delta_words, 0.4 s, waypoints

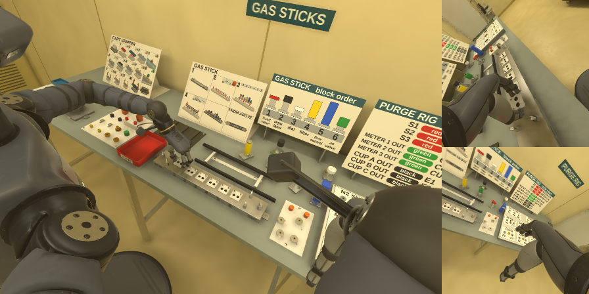R 192 313 139, 0 100 0, 71 0 70, 96, tips 15 -12 123, 21 106 124, 4 106 125, -13 107 122, -28 104 102. L -118 626 598, 0 100 0, -86 0 52, 33, tips 15 -22 124, 24 -70 126, 6 -71 125, -10 -42 56, -22 -41 51. Base. Camera 1520, 5 66 75, 100 -8 0

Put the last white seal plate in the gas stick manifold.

R right 0 L down 11 ccw 1 close 15t501486497i498508498m500506498r500500500l500500500 B500500500
